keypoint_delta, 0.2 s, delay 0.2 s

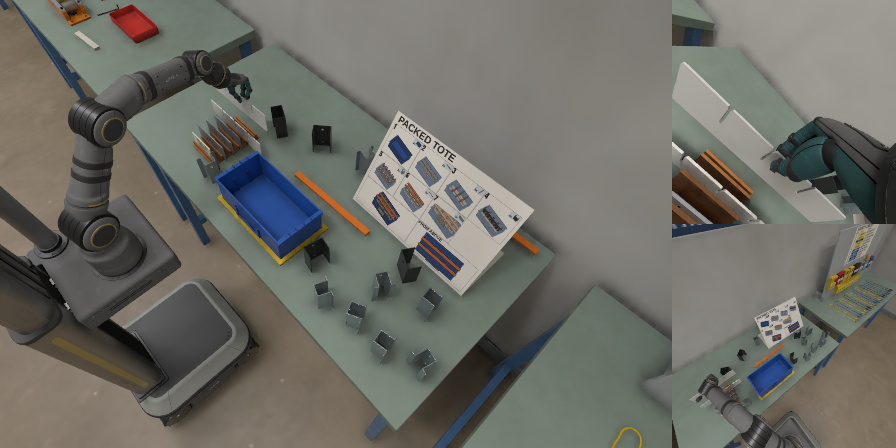R -290 885 1000, 0 100 0, 74 0 67, 0, tips 13 35 104, 18 44 105, 5 45 105. Base. Camera 1031, 0 85 52, 100 0 0

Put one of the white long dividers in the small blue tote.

R515465463500499499500499499t505528484i498480489m499492496 B500500500
